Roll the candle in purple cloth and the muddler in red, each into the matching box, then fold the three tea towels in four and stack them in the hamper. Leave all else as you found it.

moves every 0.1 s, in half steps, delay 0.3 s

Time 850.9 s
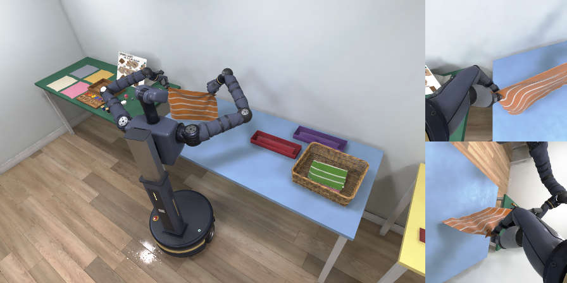C544 R479757637493581558406514469000t511540625i517551625m506545563r489543556l478542551e526746553 L395757668524597491467500406000t513460625i517449626m507455563r490457556l478458551e298731630

Re501486496 L499498499e496486499
R500498500e501490499 Le497490500
L500498500
hold
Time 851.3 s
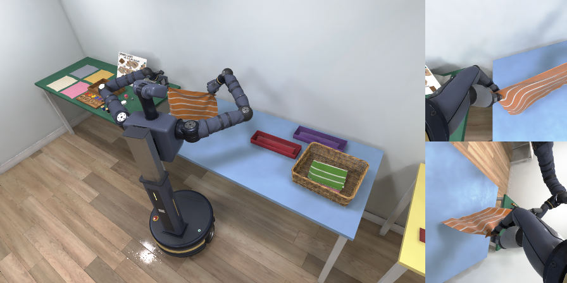C544 R480757637493581558406514469000t511540625i517551625m506545563r489543556l478542551e527741551 L395757668524597491467500406000t513460625i517449626m507455563r490457556l478458551e297726630

hold
hold
hold
B499500496
B495500484
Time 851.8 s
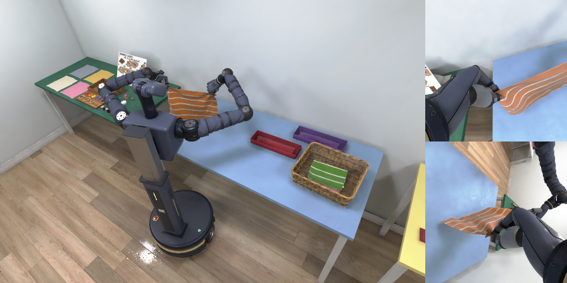C544 R480757637493581558406514469000t511540625i517551625m506545563r489543556l478542551e527740550 L395757668524597491467500406000t513460625i517449626m507455563r490457556l478458551e297725630

B490500466
R503498494 L504498496500502500500 B485501450
B481501439
R504498493 B479501434
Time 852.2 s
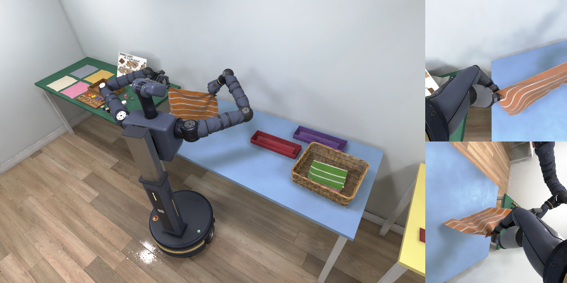C544 R482757634495581558405514472000t511540625i517551625m506545563r489543556l478542551e527740547 L398757667524597490464500407000t513460625i517449626m507455563r490457556l478458551e298725631

B479501434
B481501438
L499500501 B484501449
B488500464
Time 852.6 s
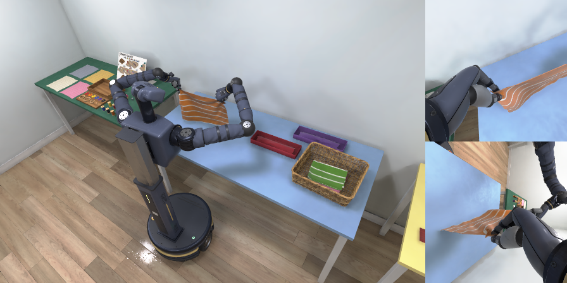C544 R497757607505581559402514490000t511540625i517551626m506545563r489543556l478542551e525740517 L420757655522597486447500415000t513460625i517449626m507455563r490457556l478458551e314725638

R499500504 L497500503 B494500482
hold
R497500509
L499502504
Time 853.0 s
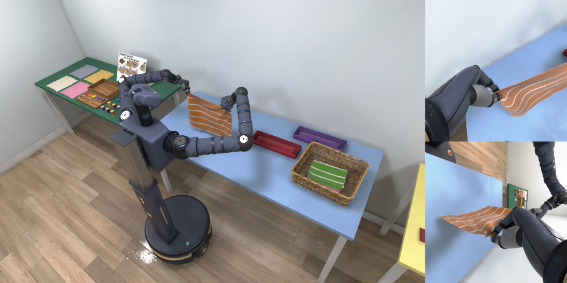C544 R504757585513581558401514503000t511540625i517551626m506545563r489543556l478542551e519740489 L435756643519597483436500423000t513460625i517449626m507455563r490457556l478458551e329725642

hold
hold
hold
hold
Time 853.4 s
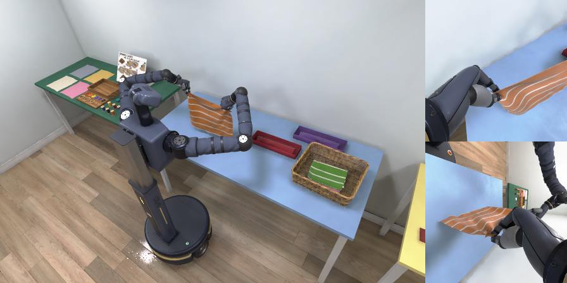C544 R504757587513581557401514503000t511540625i517551626m506545563r489543556l478542551e518740488 L435757645520597483436500423000t513460625i517449626m507455563r490457556l478458551e330725642

hold
hold
hold
hold
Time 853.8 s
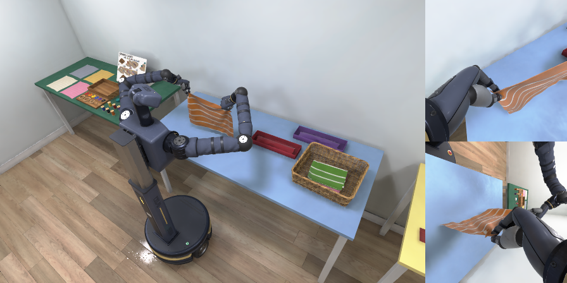C544 R504757586513581557401514503000t511540625i517551626m506545563r489543556l478542551e518740488 L434757644520597483436500423000t513460625i517449626m507455563r490457556l478458551e329725642

hold
hold
hold
hold
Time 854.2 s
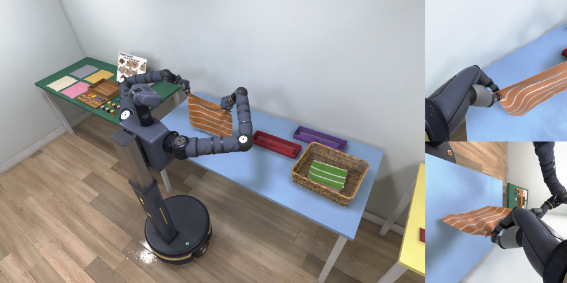C544 R504757586513581557401514503000t511540625i517551626m506545563r489543556l478542551e518740488 L434757644520597483436500423000t513460625i517449626m507455563r490457556l478458551e329725642

hold
hold
hold
hold
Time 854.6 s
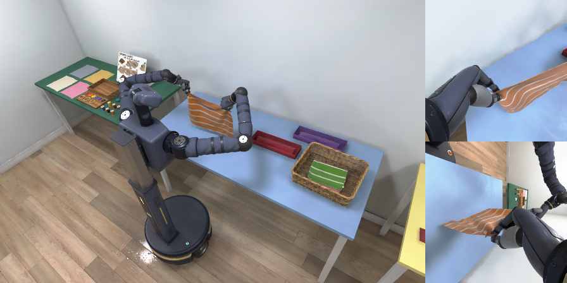C544 R504757586513581557401514503000t511540625i517551626m506545563r489543556l478542551e518740488 L434757644520597483436500423000t513460625i517449626m507455563r490457556l478458551e329725642

hold
hold
hold
hold
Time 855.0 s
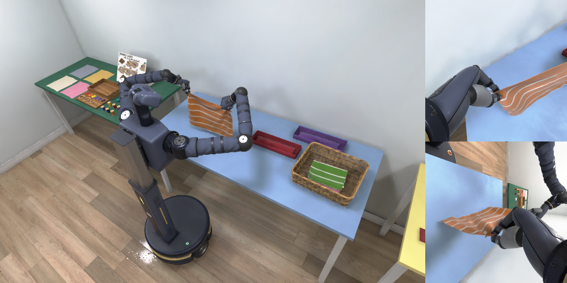C544 R504757586513581557401514503000t511540625i517551626m506545563r489543556l478542551e518740488 L434757644520597483436500423000t513460625i517449626m507455563r490457556l478458551e329725642

hold
hold
hold
hold
